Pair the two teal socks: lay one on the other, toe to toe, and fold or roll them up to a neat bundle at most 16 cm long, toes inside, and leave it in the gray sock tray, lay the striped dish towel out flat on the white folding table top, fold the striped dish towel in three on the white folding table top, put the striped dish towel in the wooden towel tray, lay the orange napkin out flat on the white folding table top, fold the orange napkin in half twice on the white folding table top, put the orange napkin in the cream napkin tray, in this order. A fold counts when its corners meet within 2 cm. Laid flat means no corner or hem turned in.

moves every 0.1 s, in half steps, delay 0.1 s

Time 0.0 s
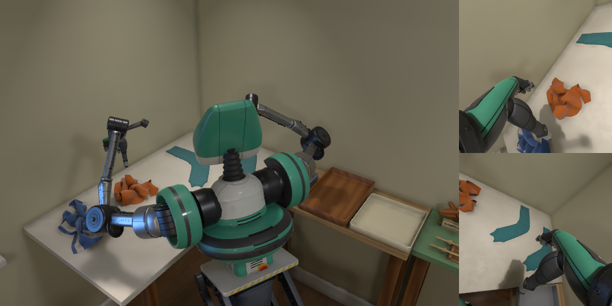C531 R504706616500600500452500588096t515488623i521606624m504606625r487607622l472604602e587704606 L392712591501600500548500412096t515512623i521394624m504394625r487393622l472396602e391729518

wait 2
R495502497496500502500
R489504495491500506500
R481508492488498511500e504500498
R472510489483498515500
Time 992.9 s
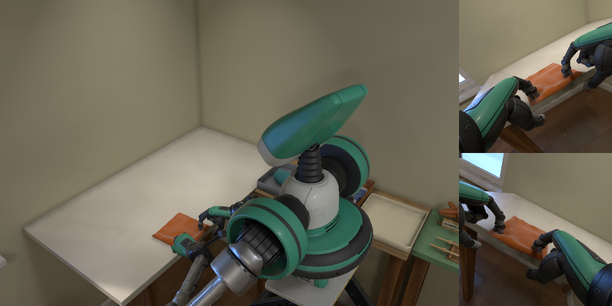C531 R477768546458591493420467549042t515518625i524575626m506576626r490540566l478539560e601731554 L461769520496590543567534434041t515481625i524425625m506425625r490460566l479461560e463716402

hold
Rm500499500 Lm499501500
R501504498
R504504498
R505504496
R506504494 L501504498
R506504494m500497500
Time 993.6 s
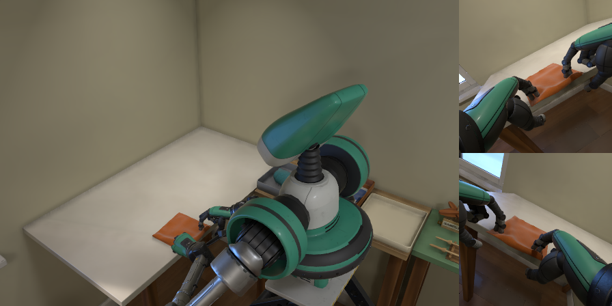C531 R478768546458591493420467549043t515518625i524575626m506577626r490540566l478539560e602731554 L461769520496590543567534434041t515481625i524425625m506425625r490460566l479461560e463716402

R506504494 L501504498498500499500m500501500
R506504494m500496500
Ri500500499m500495499
hold
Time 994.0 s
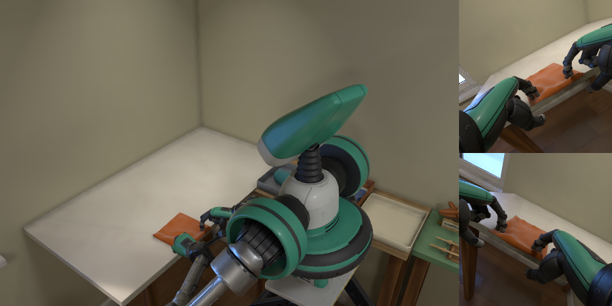C531 R479768545458591493420467549043t515518625i524575626m507578626r490540566l478539560e603731553 L461769520496590542567534434041t515481625i524425625m506424625r490460566l479461560e463716402

hold
R501502498m499495499 Lm500502500
hold
hold
hold
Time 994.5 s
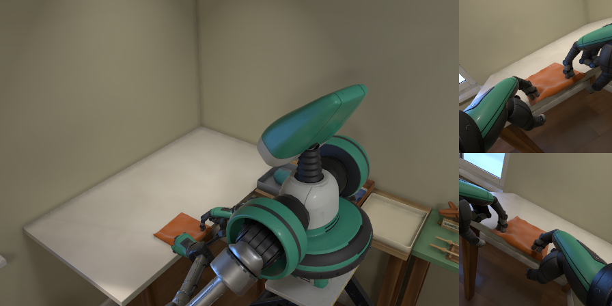C531 R479768545459591493419467549042t515518625i524575625m506575625r490540566l478539560e603731553 L461769520496590542567534434041t515481625i524425625m506424625r490460566l479461560e463716402

R499504502502502504500t500501500m500499500 L499504502503498502500t500499500
R496504502505504508500t500506499i500499500m500498500l501500499 L496506502508498505500t500494499i500503500m500503500l500500499
R497504501505504508500t500503500 L499506502508498505500t500497500i500502500l501500500
R499504502503502507500t500503499 L499504502505498503500t500496500
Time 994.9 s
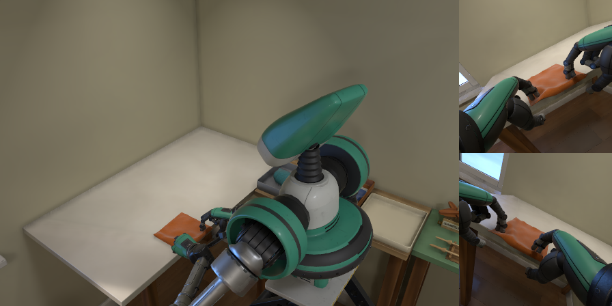C531 R479769545455589496422463550038t515521624i524574625m506573625r490540566l479539560e604732551 L460769521493589546567538436037t515478624i524426625m506426625r490460566l478461559e464717401

Rt500507499i500496500m500496500r500500498l500500499 Lt500492498i500504499m500505499r500500498l500500499
Rt500499500i500501500m500501500r500500501l500500501 L499504502502500501500t500499500i500501500m500501500r500499500l499500500
R500502500500500500500t500504500i500498500m500498500r500500499l500500499 L500504500t500503500i500501500m500502500r500500501l500500501
Rt500497501m500499501r500500501l500500501 Lr500500501l500500501
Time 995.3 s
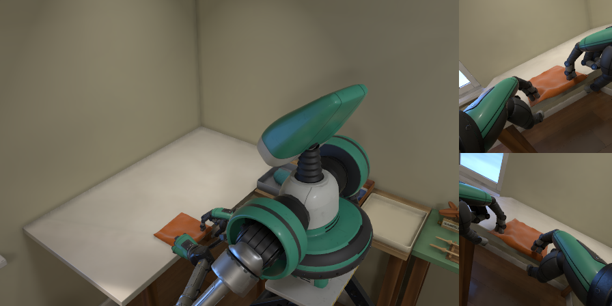C531 R479769545453588497423460549033t515524624i524573625m506573625r490540566l479539559e605733549 L460769521491587548567541438030t515474624i524429625m507428625r490460565l478461559e465718401

hold
R497502501500500500500t500501500 Lt500498500i500502500m500503500
R494502501503502507500i500496500m500495500 L499504502502498504500t500496500i500504500m500505500
R493504503504504512500t500503500 L498504503507496507500
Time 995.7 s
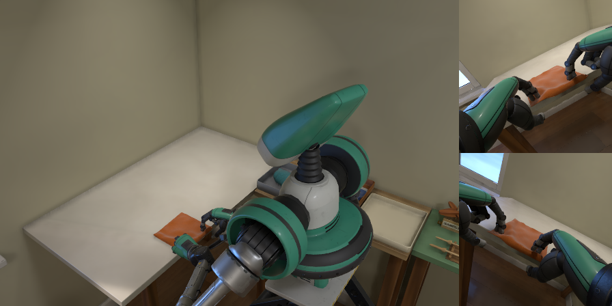C531 R478769545452588498423459549032t515524624i524571625m507572625r490540566l479539560e605733549 L460769521491587548567541438033t515477624i524429625m507428625r490460566l478461560e465718401

R496504502505504510500t500504499i500499500m500498499l500500499 L501502503508496505500t500499500i500501500m499500500
R497504501503502507500t500501500i500499500m500499500 L502502501507498504500t500494499i500503499m499503499r500500499l500500499
Rt500503500m500498500 Lt499500500i500501500m500501500r499500500
R499502502t500507498i499496499m499495499r500500497l500500498 Lt500495499i499503500m500504500r500500499
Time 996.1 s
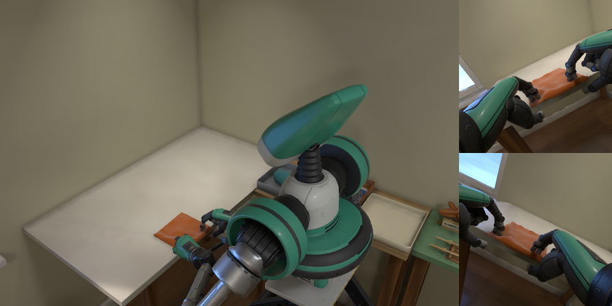C531 R477769546446584501427453549026t515527624i524568625m507568625r490540566l479539559e606735544 L460769521486584552566547442025t515472624i524433625m506430625r490460566l478461559e468721400

Rt500499500i500499500m500500501r499500500l500500501 Lt501490498i499505499m500506499r500500497l501500497
R500502500500500500500r500500501 Lt500501500i500499500m500499500r500500501l501500501
Rm500500501 Lt500505501m500501500
Lr500500502l500500502
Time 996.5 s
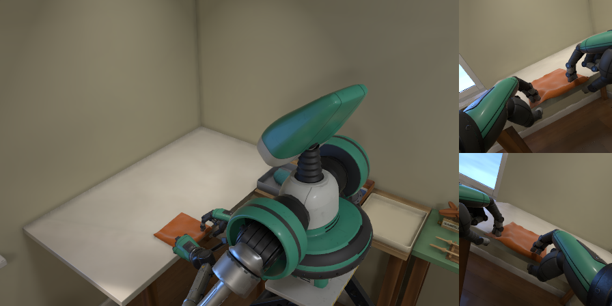C531 R478769546446584501427452549025t515528624i524567625m507568625r490540566l478539560e606735544 L460769521486584553566548442020t515468623i523435625m506432625r490460565l479461558e468721400

L499502502m500502501
hold
hold
R496502502501502503500t500501500i500499500m500499500 L498502503501498503500t500497500i500504500m500504500
R496502502501502506500t500504499m500498499r500500499l501500499 L495502504504498505500t500496499i500501500m500502499
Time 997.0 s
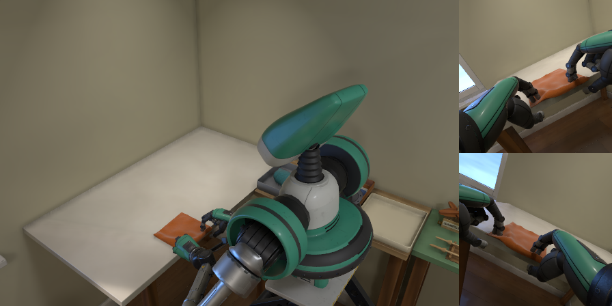C531 R478769546446584502427452549026t515527624i524567625m507568625r490540566l478539560e606735544 L460769521486584553566548442026t515474624i524433625m506432625r490460566l479461560e468721400

R496502502502502504500t500501500m500498500l501500500 L495500504505498503500t500498500i500501500m500502500
R496500502502502504500t500501500m500499500 L496500502t500498500i500501500m500501500
Rt500506499i499498499m499497499r500500498l500500499 L496500502t500494498i500504499m500504499r500500498l500500498
Rt501512497i499494499m499494498r500500497l500500497 Lt500501500i500499500m499500500r500499500l501500500
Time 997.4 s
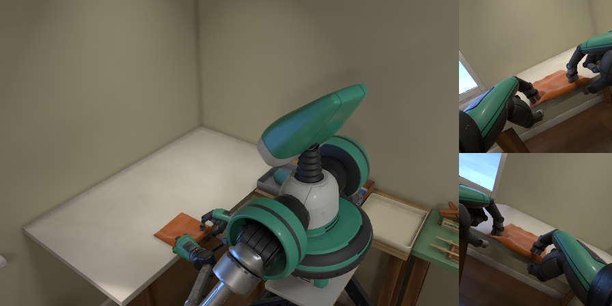C531 R477769546443582504430449549022t515528624i524566625m507565625r490540566l479539560e606737541 L459769522483582555565551444021t515471624i524434625m507435625r490460566l479461560e469722401

Rt500498501i500500501m500501501r500500501l499500500 Lt500496499i500502499m500502499r500500499l500500499
Rt500500501i500500501m500499500r500500501 Lt500503502i500500501m500500501r500500501l500500501
Rt500505499i500497499m500496499r500501499l500500499 Lt500499500i500501500m500501500
Rt501513496i499493498m500493498r500500497 Lt500493498i499503499m500504499r500500498l500500498
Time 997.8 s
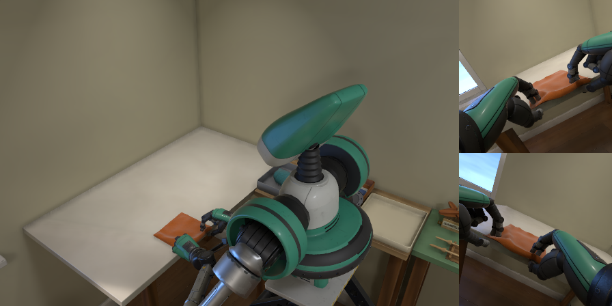C531 R477769546442582504430448549018t515532624i523564625m506564625r490540565l478539559e606737540 L459769522483582555565551444016t515468623i524436625m506436624r490460565l479461559e469722401

Rt501510497i500495499r500500497l501501497 Lt500501500i500500501m500500501r500500501l501500500
Rt500504499i500498500m500495499r500500497l501501497 Li500498501m500499501r500500501l500500501
R499500502498500496500t501506498i500496499m500495499r500500497 L499500502498500499500t500501502i501502501m500503501
R496498502497498493500t501508498i499495499m499494499l500501498 L498498503497502498500t500499500i500501499m500501500
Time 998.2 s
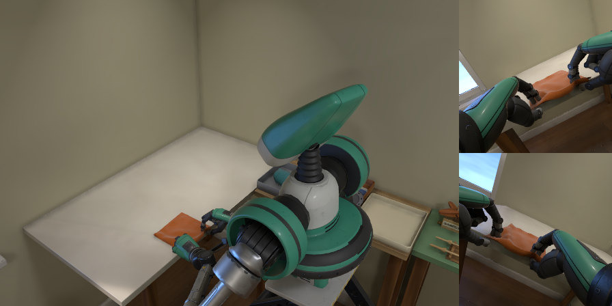C531 R477768546442582504430449550008t515538622i523561625m506561624r490541561l479540555e606736541 L459769522483582555565551444017t515469624i523436626m507437625r490460566l479461559e469722401

R495498504495498492500r500501497l500500498 L497496505495502497500t501492498i500505498m500504498r500500498l500500498
R496498502495498492500t501508498m499494499l500500498 L498496503496502495500t500499500i500501500m500501500r500500499l501500500
Rt501507498i500495499r500501497l500501498 Lt500495499i500503500m500503499r500500499l501500499
Rm500495499l500501498 L499498502498500499500t500491497i499505499m499505498r500500497l501499498
